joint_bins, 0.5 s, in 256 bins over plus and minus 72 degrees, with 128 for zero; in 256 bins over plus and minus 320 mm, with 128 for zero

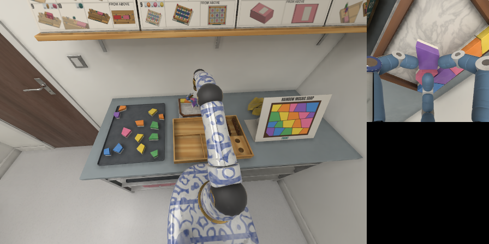R joints -6 58 -12 58 12 59 -15, 699 10 86, 11 1 -99, 98 17 11, 26, tips 0 -24 133, 22 12 133, -12 7 128. Torso joints 588. Base. Camera 15 146 745, 61 -4 -79, -6 -100 0

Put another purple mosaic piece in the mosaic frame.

145 150 122 88 137 144 162 19 128 128 128 128 128 128 128 128 128 128 128 128 128
